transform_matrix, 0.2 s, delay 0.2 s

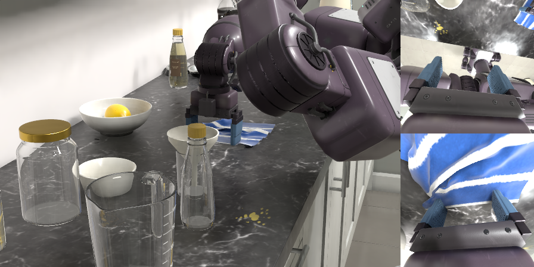R 637 46 14, 1 -1 -100, -100 9 -1, 94. L 456 266 287, 0 0 -100, 0 -100 0, 94. Camera 195 1401 488, 31 -90 -31, -94 -33 -1
right matrix: -0.092 -0.996 0.010 0.637 -0.996 0.092 -0.012 0.046 0.011 -0.011 -1.000 0.014; gripper: 0.094
left matrix: 1.000 0.000 0.001 0.456 0.000 -1.000 0.001 0.266 0.001 -0.001 -1.000 0.287; gripper: 0.094

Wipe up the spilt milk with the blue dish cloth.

right matrix: -0.087 -0.996 0.001 0.563 -0.996 0.087 -0.009 0.064 0.009 -0.002 -1.000 0.010
left matrix: 1.000 0.000 0.000 0.457 0.000 -1.000 0.000 0.266 0.000 0.000 -1.000 0.286
